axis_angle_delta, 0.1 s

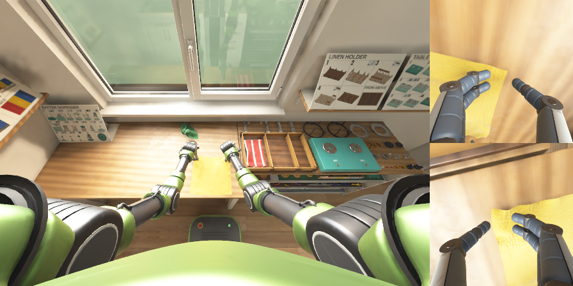R 576 -99 819, -9 -6 -99, -99 13 8, 36, tips 0 -28 146, 12 26 146, -12 26 147. L 595 142 811, 1 -7 -100, 100 9 0, 36, tips 0 27 145, 12 -26 146, -12 -26 146. Base. Head 0 58. Camera 104 0 1780, 53 0 -85, 0 -100 0

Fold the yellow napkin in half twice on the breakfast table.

right position: -0.2 0.0 1.9; rotation: 0.81 -0.59 -0.01 2.5; gripper: 3.6; thumb: 0.0 0.0 0.0; index: 0.0 0.1 0.0; middle: 0.0 0.0 0.0
left position: 1.3 0.4 -0.3; rotation: 0.18 -0.98 0.10 5.4; thumb: 0.0 0.1 0.0; index: 0.0 -0.1 0.0; middle: 0.0 0.0 0.0
base: 0.0 0.0 0.0
